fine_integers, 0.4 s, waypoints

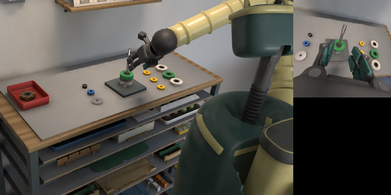R 610 51 154, 71 0 -70, 0 -100 0, 52. Camera -475 658 756, 73 -45 -52, -46 -88 12
61023,5145,15389,-28976,52,-12114,5225

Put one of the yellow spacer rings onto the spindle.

61386,-7643,9918,-29005,66,-12078,5230
